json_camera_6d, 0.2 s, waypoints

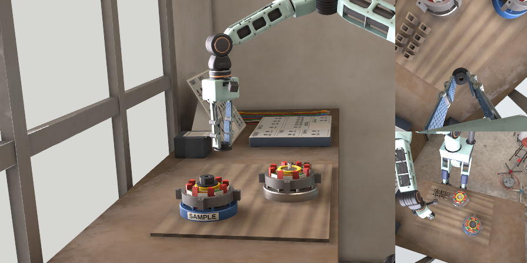R 74 23 1711, 5 98 21, -77 17 -62, 32. Base. Camera 495, -6 -98 -20
{"arm": {"position": [0.074, 0.023, 1.711], "rotation": [0.637, 0.132, -0.760, -0.770, 0.169, -0.616], "gripper": 0.032}, "base": [0.000, 0.000, 0.000]}

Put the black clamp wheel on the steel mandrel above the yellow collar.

{"arm": {"position": [0.110, 0.014, 1.664], "rotation": [0.819, 0.065, -0.570, -0.571, 0.201, -0.796], "gripper": 0.021}, "base": [0.000, 0.000, 0.000]}
